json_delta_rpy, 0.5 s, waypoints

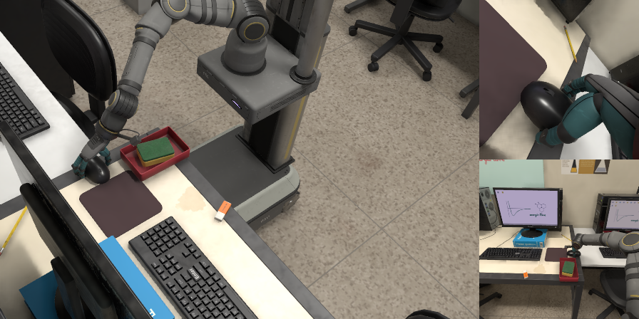R 649 67 12, 0 0 -100, 100 -6 0, 67, tips 13 2 104, 18 80 105, 4 83 105. Camera 1035 928 1218, -48 -42 -77, -76 64 12

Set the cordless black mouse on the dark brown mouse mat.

{"arm": {"position": {"x": -0.2, "y": 0.1, "z": -0.3}, "rotation": {"roll": 0.0, "pitch": 0.1, "yaw": 0.0}, "grip": 0.55, "thumb": {"thumb_x": -0.2, "thumb_y": 5.8, "thumb_z": -0.1}, "index": {"index_x": 0.0, "index_y": -2.8, "index_z": 0.9}, "middle": {"middle_x": 0.0, "middle_y": -9.0, "middle_z": -0.1}}}
